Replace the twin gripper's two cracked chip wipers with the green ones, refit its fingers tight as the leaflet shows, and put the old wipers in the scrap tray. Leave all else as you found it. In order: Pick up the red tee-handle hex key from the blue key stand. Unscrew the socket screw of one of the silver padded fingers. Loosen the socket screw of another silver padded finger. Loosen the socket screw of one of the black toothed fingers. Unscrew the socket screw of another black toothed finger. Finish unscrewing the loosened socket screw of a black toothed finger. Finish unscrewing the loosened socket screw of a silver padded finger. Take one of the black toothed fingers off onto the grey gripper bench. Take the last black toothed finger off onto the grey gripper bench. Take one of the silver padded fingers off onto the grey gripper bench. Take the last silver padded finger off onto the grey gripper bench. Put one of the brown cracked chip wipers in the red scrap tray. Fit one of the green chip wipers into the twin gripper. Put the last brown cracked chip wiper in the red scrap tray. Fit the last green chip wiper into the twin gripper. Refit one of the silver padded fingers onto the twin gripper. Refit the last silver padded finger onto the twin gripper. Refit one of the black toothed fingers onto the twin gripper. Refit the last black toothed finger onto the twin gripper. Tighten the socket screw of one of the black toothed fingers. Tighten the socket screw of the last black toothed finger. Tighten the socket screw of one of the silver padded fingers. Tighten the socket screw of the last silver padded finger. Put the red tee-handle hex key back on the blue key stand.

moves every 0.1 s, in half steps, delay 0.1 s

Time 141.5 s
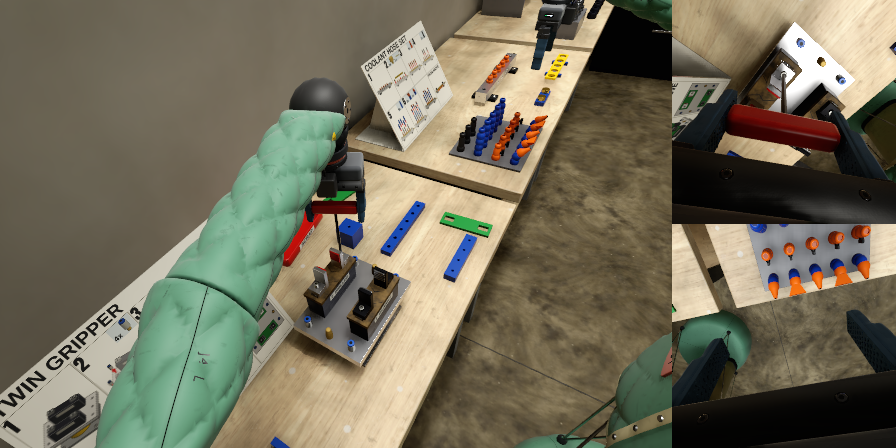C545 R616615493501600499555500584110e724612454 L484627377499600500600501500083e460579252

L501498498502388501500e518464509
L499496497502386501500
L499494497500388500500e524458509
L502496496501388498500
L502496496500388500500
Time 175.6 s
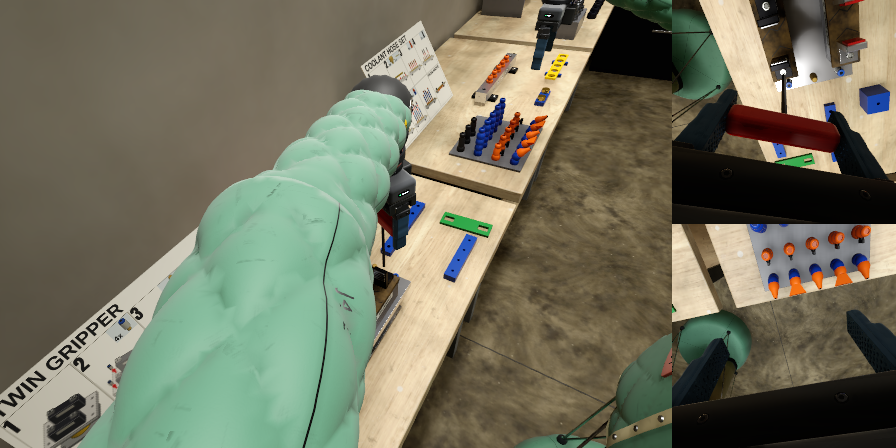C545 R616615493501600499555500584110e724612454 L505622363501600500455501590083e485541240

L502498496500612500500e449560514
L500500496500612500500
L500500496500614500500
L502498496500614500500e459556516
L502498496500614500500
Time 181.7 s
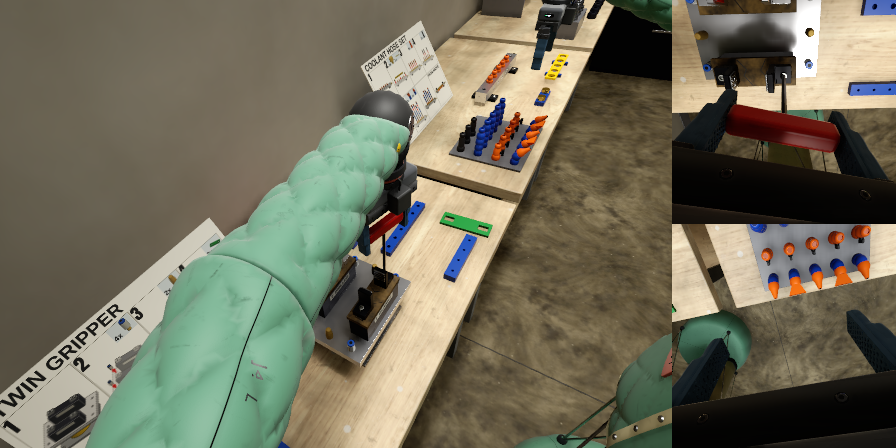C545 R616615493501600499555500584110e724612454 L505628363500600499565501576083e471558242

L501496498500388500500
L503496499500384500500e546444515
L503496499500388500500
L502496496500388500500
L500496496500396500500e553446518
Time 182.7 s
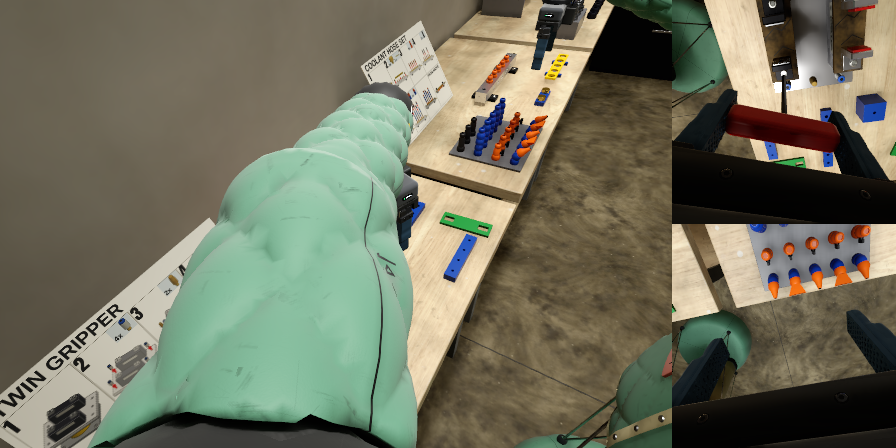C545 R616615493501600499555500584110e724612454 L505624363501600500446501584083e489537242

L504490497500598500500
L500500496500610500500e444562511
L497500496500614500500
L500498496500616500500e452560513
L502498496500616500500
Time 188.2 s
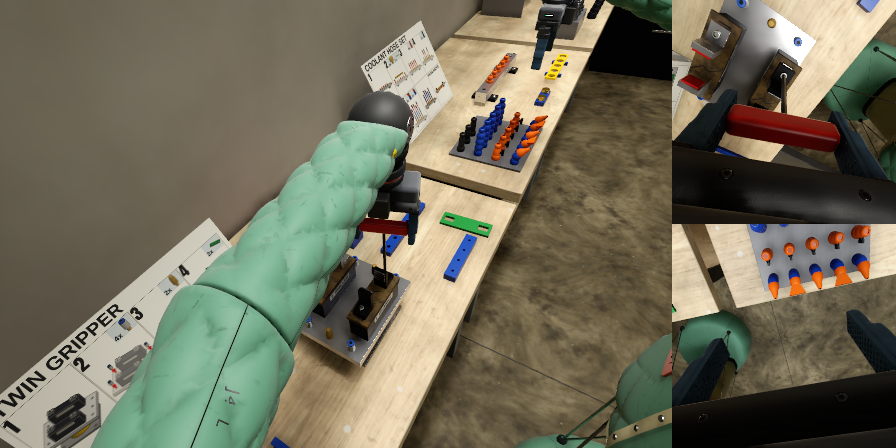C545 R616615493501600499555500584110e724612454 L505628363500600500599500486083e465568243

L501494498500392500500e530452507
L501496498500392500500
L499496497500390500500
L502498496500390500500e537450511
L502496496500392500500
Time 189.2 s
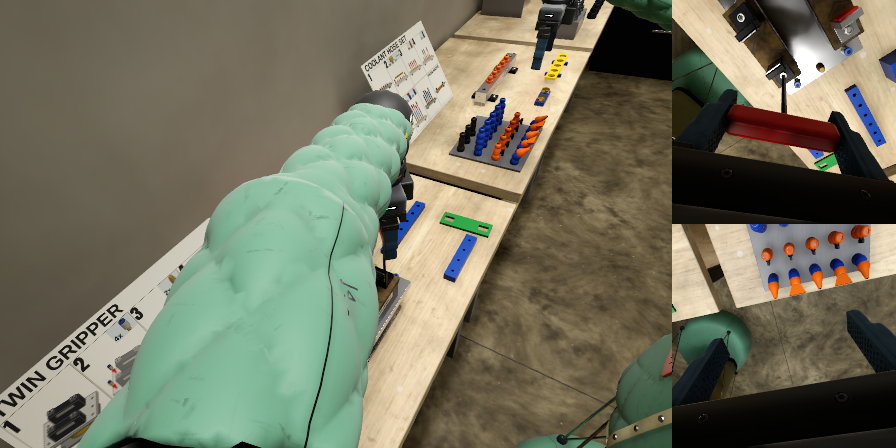C545 R616615493501600499555500584110e724612454 L505628363500600499476501597083e485541242

L500498496500474500500
hold
hold
L501500498
L501502498500494500500
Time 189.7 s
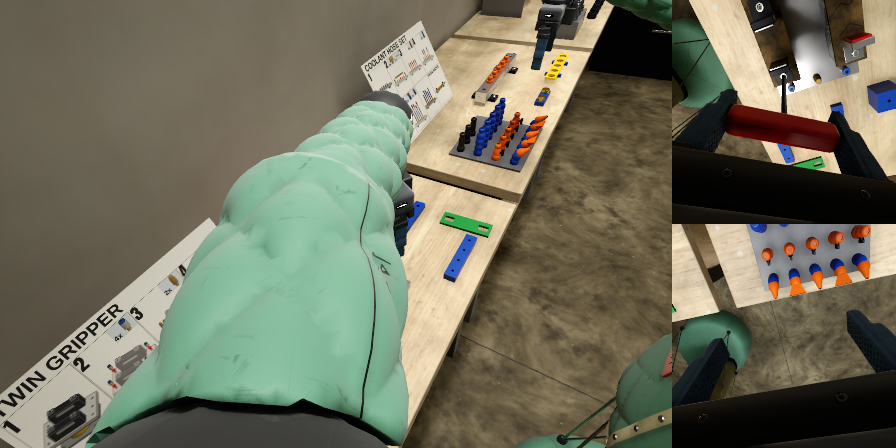C545 R616615493501600499555500584110e724612454 L505628363501600499457501590083e489537243

L502500496500466500500
L500498496502436501500e537466520
L502496496502420501500
L501496498499426502500
L501492498
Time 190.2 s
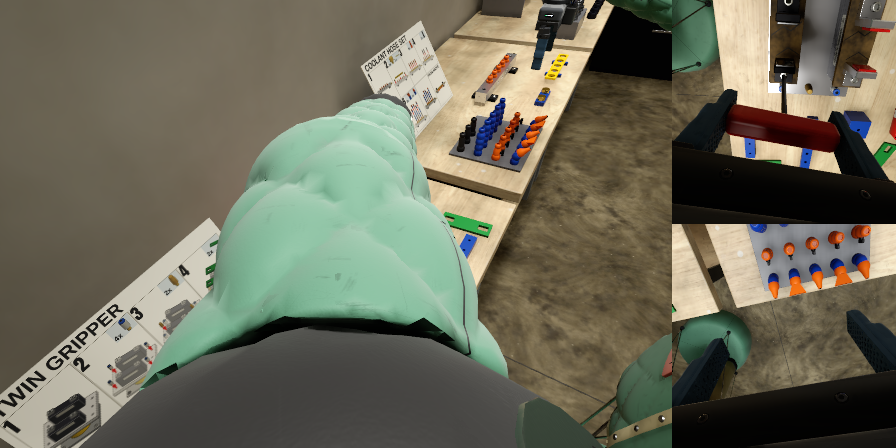C545 R616615493501600499555500584110e724612454 L505629363501600501421500562083e496531243

L500486496500498500500
L500470496501524498500
L501458494501540498500
L502470496500570500500
L501486498500596500500e445550505
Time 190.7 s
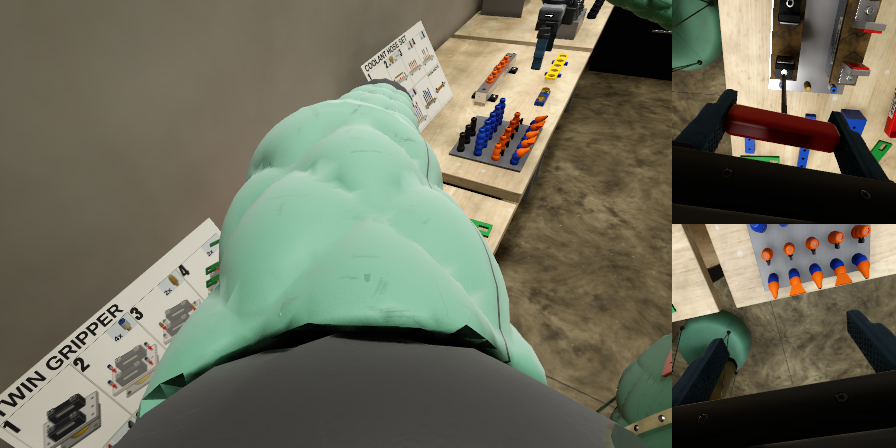C545 R616615493501600499555500584110e724612454 L505623363501600500429501570083e497530242

L500498500500610500500e437560508
L499498497500614500500
L502500496502614501500
L503498495502616501500e447562510
L503498495500614500500
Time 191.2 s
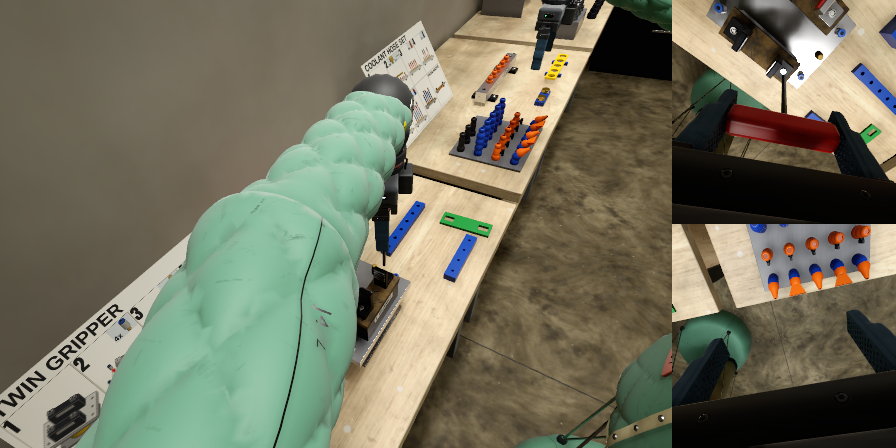C545 R616615493501600499555500584110e724612454 L505623363500600500521500598083e482544240

L502498496500614500500
L499500497500614500500e457560517
L499498497500614500500
L502498496500614500500e466554517
L502498496500612500500
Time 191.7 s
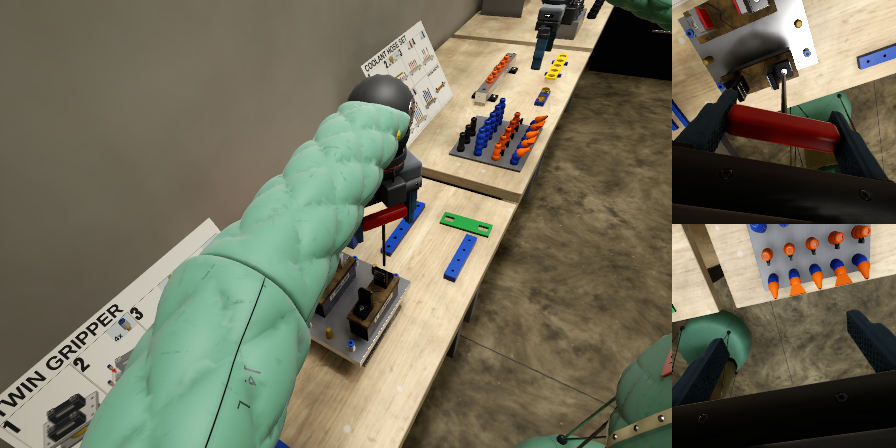C545 R616615493501600499555500584110e724612454 L505623363499600500595501531083e470559241

L502498496500614500500e469554519
L501498498500614500500
L499498497500614500500e473552520
L499496497500614500500
L500496496500612500500e477548520
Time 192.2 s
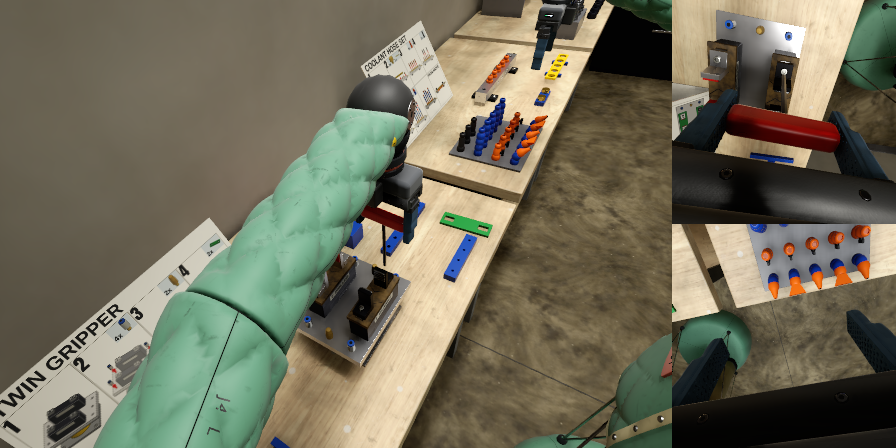C545 R616615493501600499555500584110e724612454 L505623363499600500575501434083e463573244

L500498496500614500500
L501498498500616500500e479548521
L501498498500616500500
L501498498500614500500e484542524
L499498497500614500500
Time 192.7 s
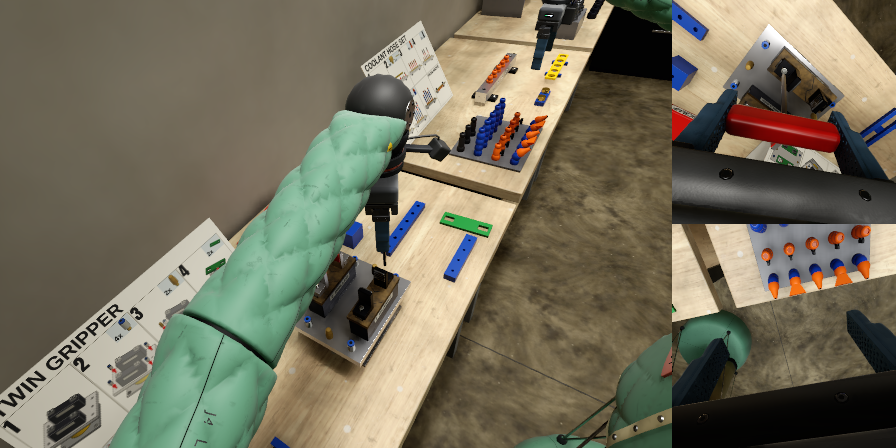C545 R616615493501600499555500584110e724612454 L505623363500600501482501402083e457585247

L501496498500616500500
L501498498500608500500e486544524
L501498498499566502500
hold
hold
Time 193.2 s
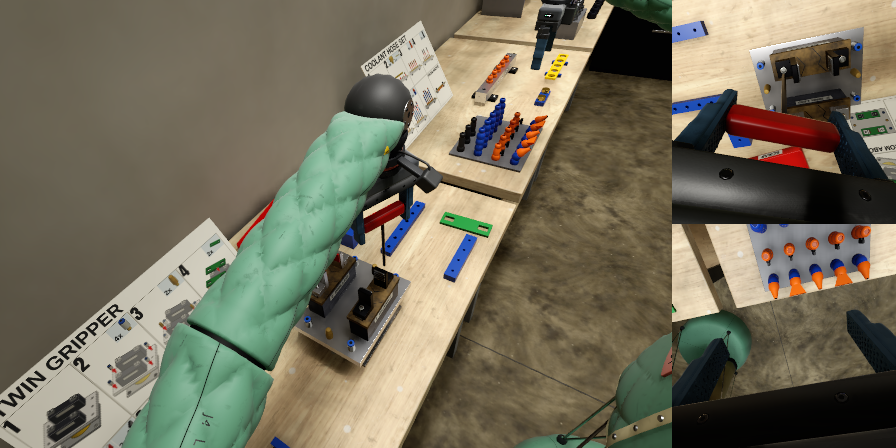C545 R616615493501600499555500584110e724612455 L505623363500600501416501447083e454594250

hold
L501510494501510498500
L503520495501520498500
L503522495500524500500
L502514496502522501500
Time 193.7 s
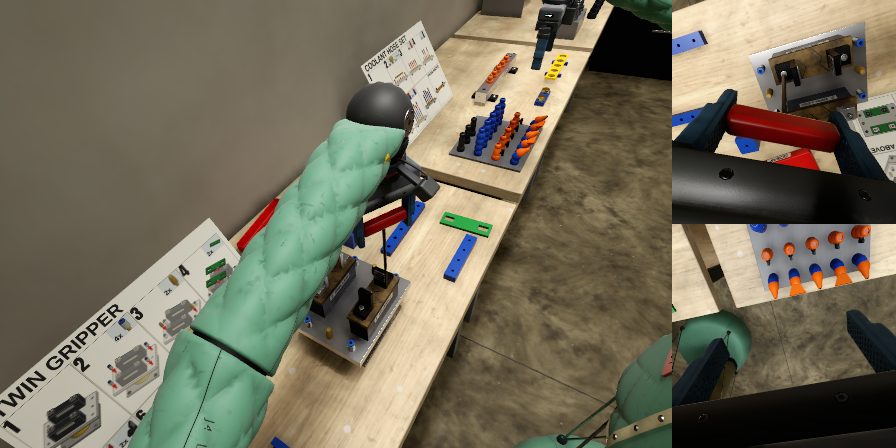C545 R616615493501600499555500584110e724612454 L505626363501600501411501455083e454596250

L501510498502514501500
L501506498500506500500
L502504496
L500504496
L500502496
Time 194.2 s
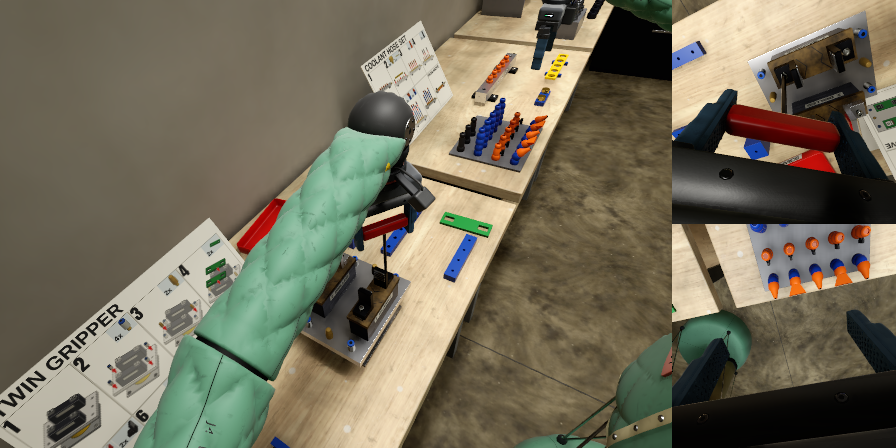C545 R616615493501600499555500584110e724612454 L505628363501600501407501463083e453599251

hold
hold
hold
L502500496500492500500
L502500496500456500500e506482505
L502500496500418500500
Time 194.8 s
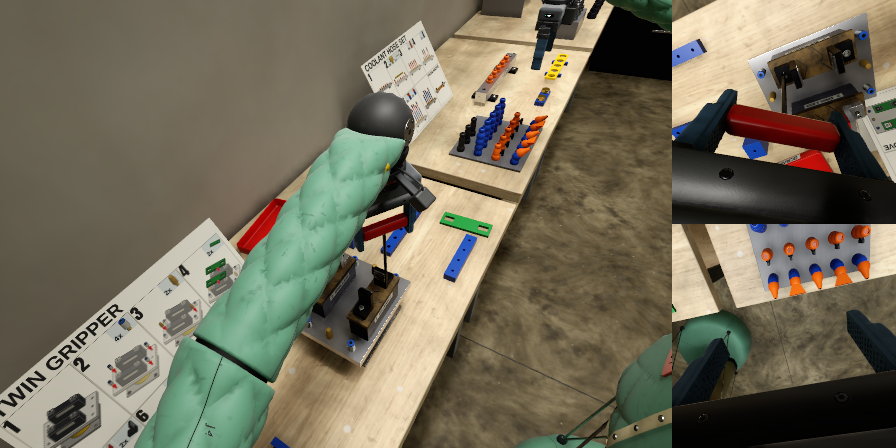C545 R616615493501600499555500584110e724612454 L505628363501600501410501457083e453600250

L501498498500398500500
L501498498498392499500e511464501
L501500498498392499500
L501500498500394500500e512462497
L499500497502394501500
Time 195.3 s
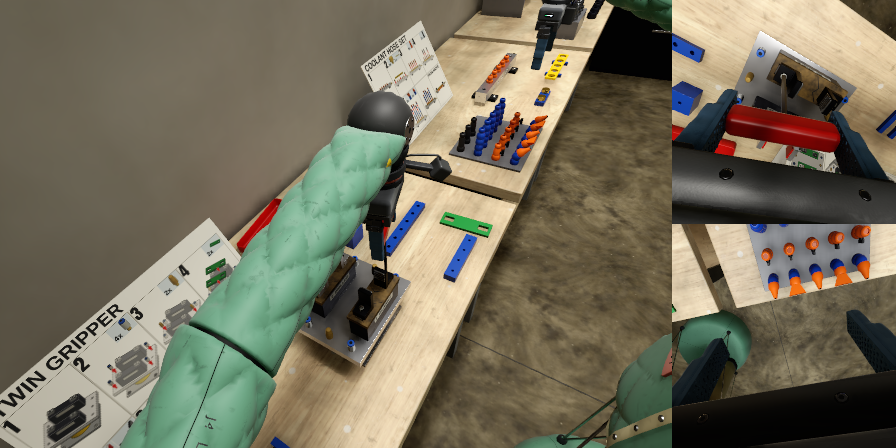C545 R616615493501600499555500584110e724612454 L505628363500600501480501402083e455590248

L499500497500394500500
L501498498500394500500e515462501
L502498496500394500500
L502498496499394502500e518460500
L502498496500394500500
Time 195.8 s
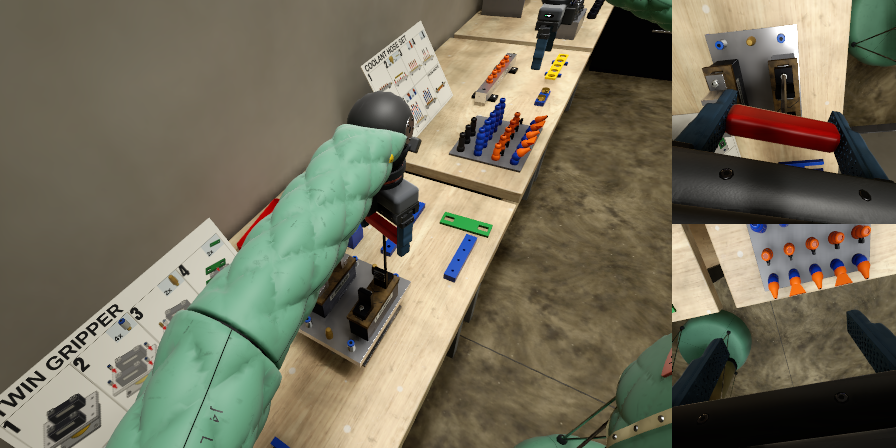C545 R616615493501600499555500584110e724612454 L505628363500600501569501428083e459580245

L502498496500392500500e521458503
L502498496500394500500
L502498496500394500500e524454505
L501498498500392500500
L499498497500392500500
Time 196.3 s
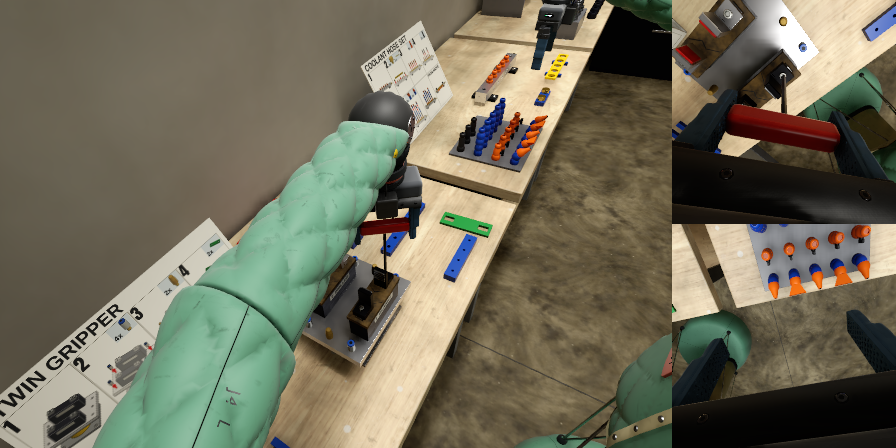C545 R616615493501600499555500584110e724612454 L505628363500600500599500516083e465568243

L499498497500392500500e528454506
L500498496500392500500
L500498496499392502500e535448510
L502498496500392500500
L501496498500394500500e539448512
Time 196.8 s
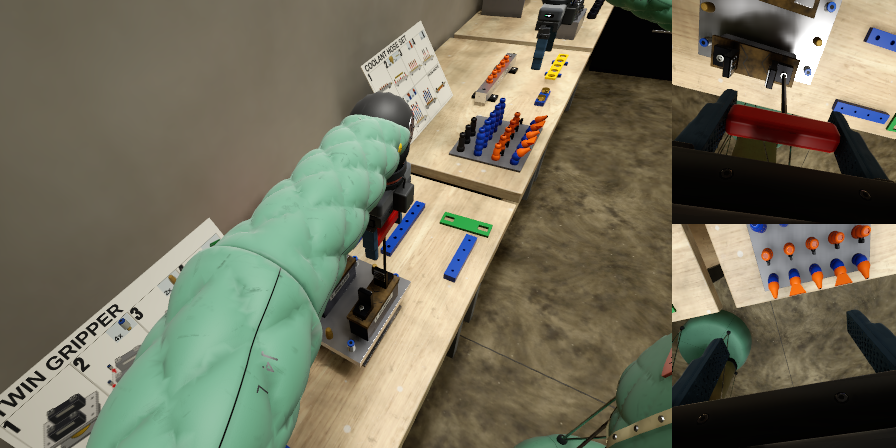C545 R616615493501600499555500584110e724612454 L505628363500600500542500591083e473555241

L500496496500396500500
L502496496500396500500
L501496498500394500500e549446518
L501496498500400500500
L501494498500444500500
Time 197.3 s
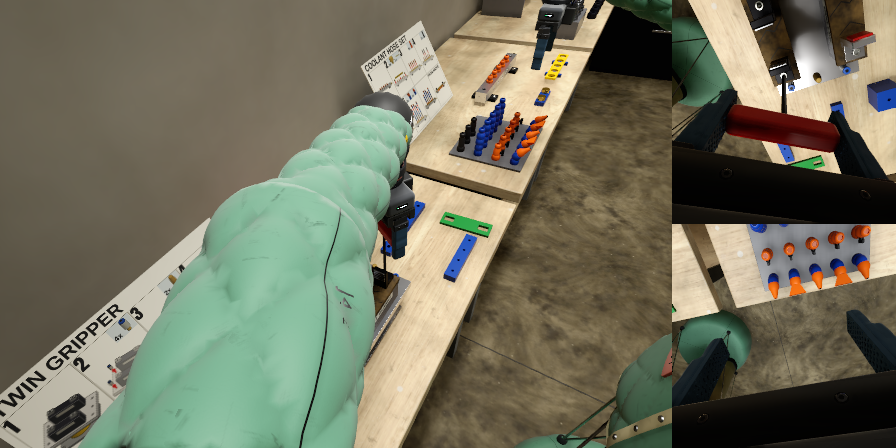C545 R616615493501600499555500584110e724612454 L505628363501600500449500586083e485541242

L500488496500494500500
L500474496500524500500
L501462494500540500500
L502470496500568500500
L501486498500596500500e454550509
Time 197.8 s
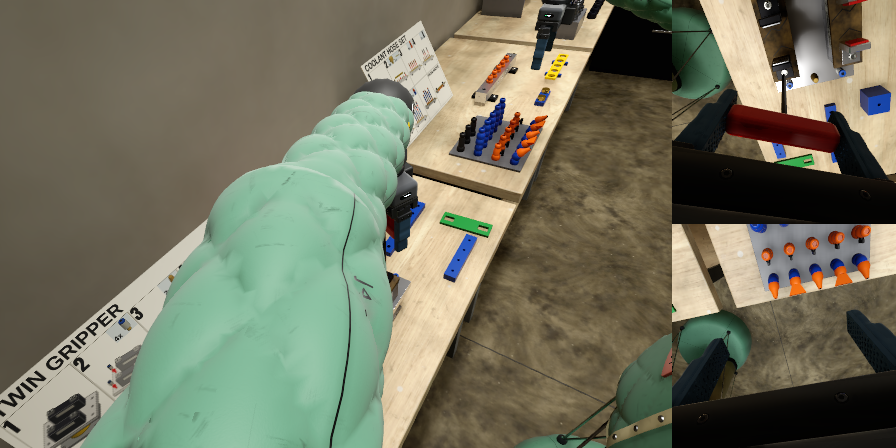C545 R616615493501600499555500584110e724612454 L505623362501600500455500589083e487539240

L500498500500610500500e449558514
L499498497500614500500
L500498496500616500500
L502496496500614500500e457556515
L502496496502612501500
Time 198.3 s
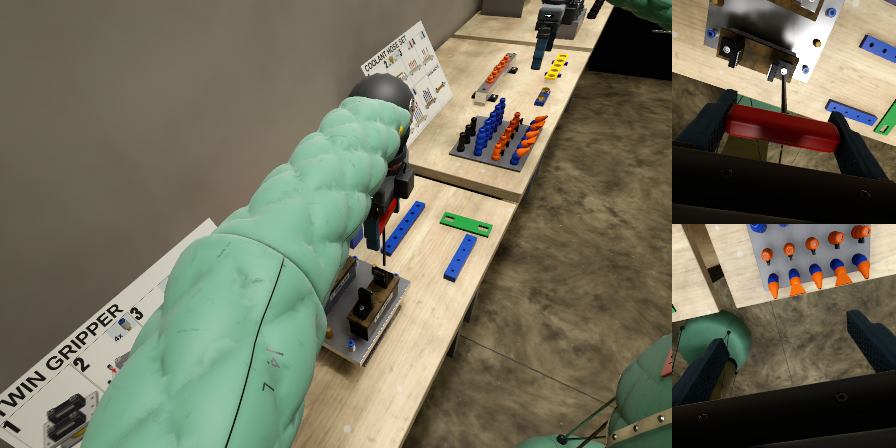C545 R616615493501600499555500584110e724612454 L505622363500600499551501586083e475553240

L503496499502614501500
L501498498500612500500e466554520
L500498496500612500500
L501498494500614500500e472552518
L501498494500614500500
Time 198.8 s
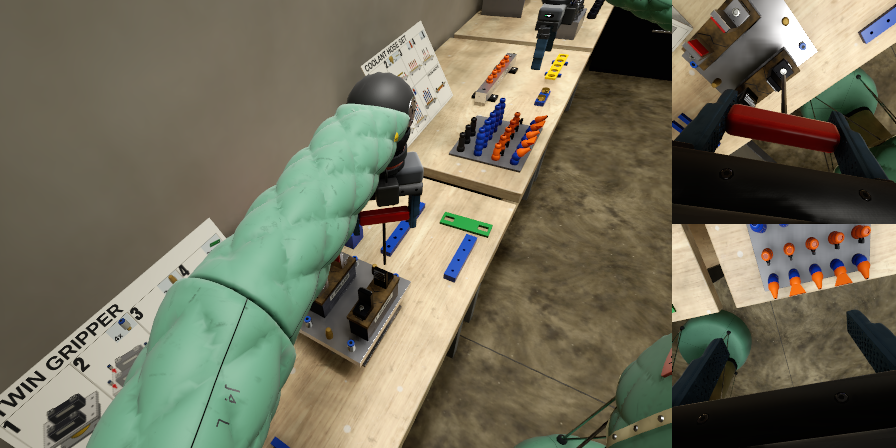C545 R616615493501600499555500584110e724612454 L505622363499600500600501499083e466567242

L502498496500612500500e476548524
L501498498500614500500
L501498498500614500500e478548523
L502500496500614500500
L502498496500612500500e483546523
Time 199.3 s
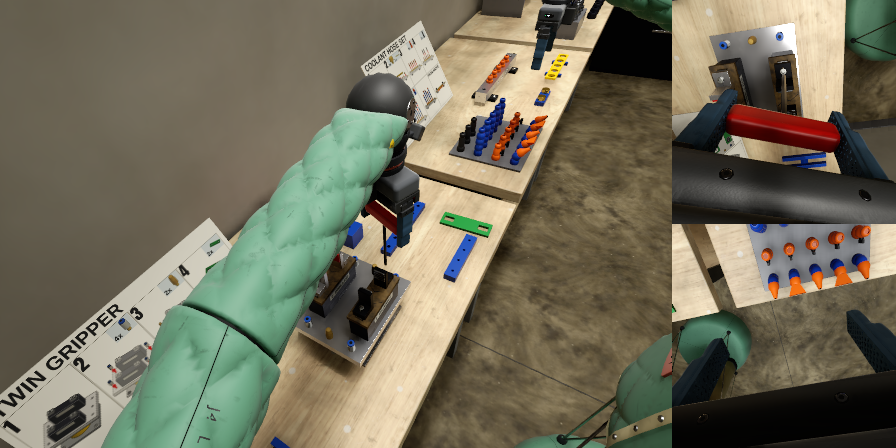C545 R616615493501600499555500584110e724612454 L505622363500600501550501414083e460580245

L501496498500614500500
L501496498500614500500e484544524
L499498497502614501500
L499498497502614501500e487544523
L499498497499612502500
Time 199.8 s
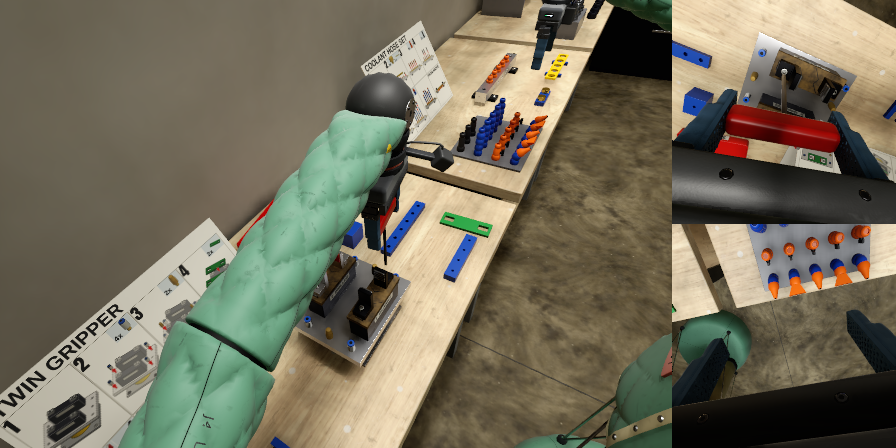C545 R616615493501600499555500584110e724612454 L505622363500600502451502413083e455591249

L501498498499614502500
L501498498500608500500e492538527
L501498498500568500500
L502496496500524500500
hold
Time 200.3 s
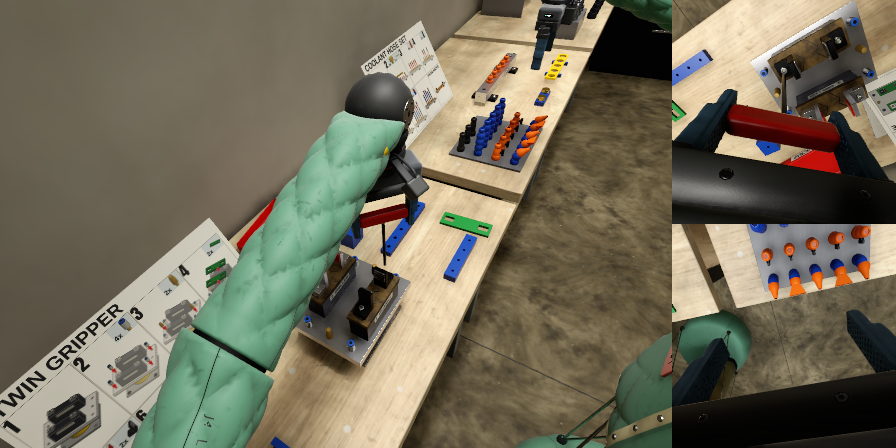C545 R616615493501600499555500584110e724612454 L505622363501600501403501476083e453600252

hold
L501510498502510501500e502494501
L501522498502520501500e503488495
L502520496500524500500e502494501
L502512496500522500500
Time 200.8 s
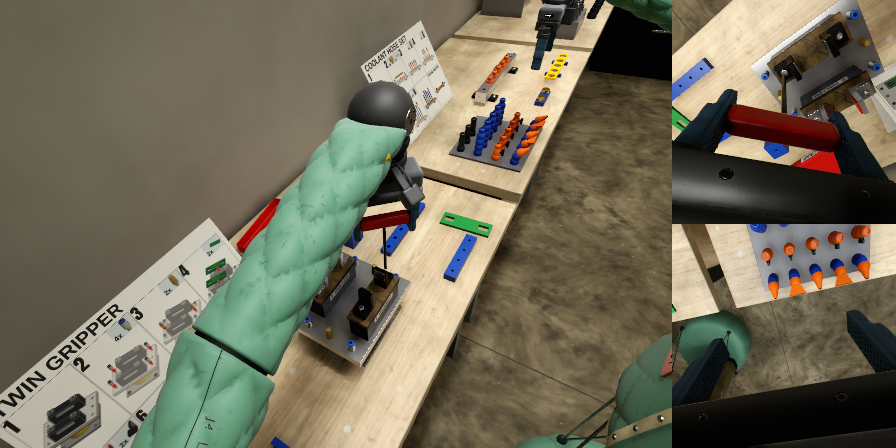C545 R616615493501600499555500584110e724612454 L505625363501600501401501485083e453598251

L501508498500514500500
L499506497
L499504497
L499504497
hold
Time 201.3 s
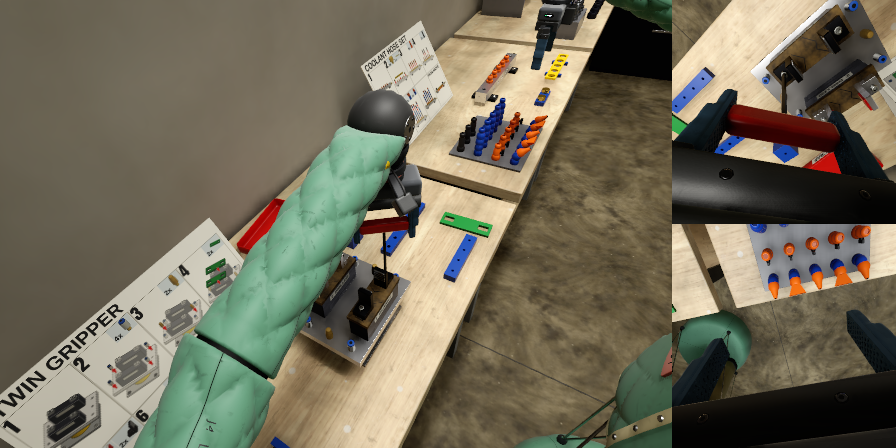C545 R616615493501600499555500584110e724612454 L505628363501600501400501493083e453600251

hold
L502498496
hold
hold
hold
L501500498
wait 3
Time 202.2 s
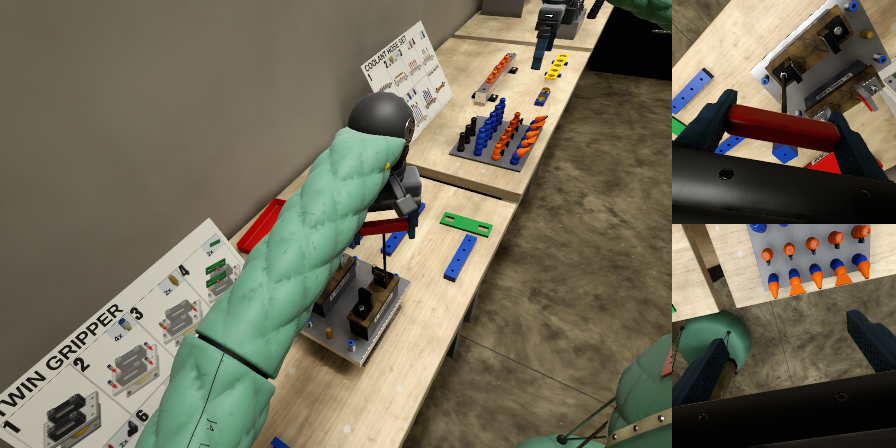C545 R616615493501600499555500584110e724612454 L505629363500600500400500493083e453600251

L501498498503456499500
L502498496503410499500e507474494
L502498496501386498500
L502496496500384500500e511460494
L502496496501386498500
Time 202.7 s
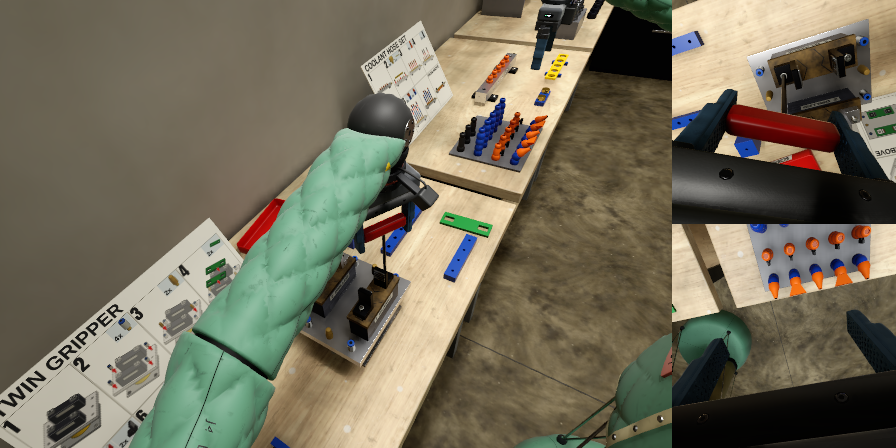C545 R616615493501600499555500584110e724612454 L505629363500600501417501445083e454595249

L502496496501386498500e511464494
L502496496501386498500
L501496498501386498500e514462498
L502496496501388498500
L504496497502386501500e516460499
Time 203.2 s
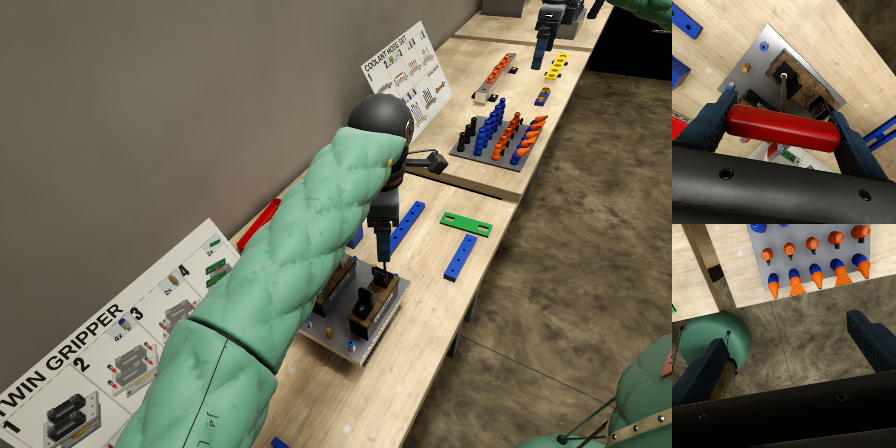C545 R616615493501600499555500584110e724612454 L505629363500600501504501400083e458584246

L504496497502388501500
L501496498501386498500e520458500
L501496498501386498500
L503498499502388501500e523456502
L504498497502386501500
